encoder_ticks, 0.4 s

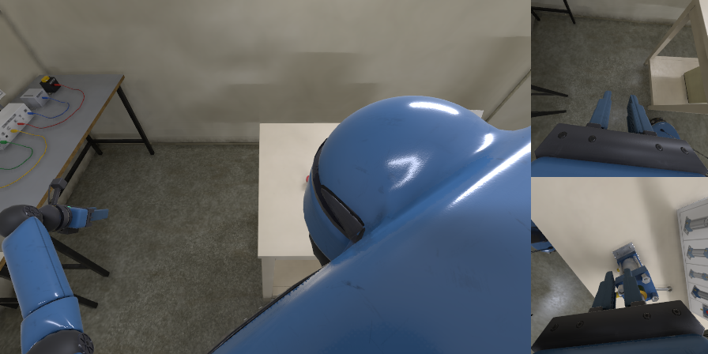R joints 92 33 74 0 -107 62, 60 -756 170, 0 0 -100, 43 -90 0, 18. L joints -10 40 60 26 -77 132, 723 9 207, 31 -48 -82, -84 -54 0, 30. Torso joints 842. Base. Head -48 52. Camera 81 -56 876, 41 -46 -79, -74 -67 0
3096,2420,2894,2047,829,2759,18,1936,2507,2733,2340,1175,3551,30,842,0,0,2048,1501,2640

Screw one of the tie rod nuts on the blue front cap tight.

3118,2391,2944,2046,810,2116,18,1936,2508,2732,2340,1176,3551,30,842,0,0,2048,1502,2640
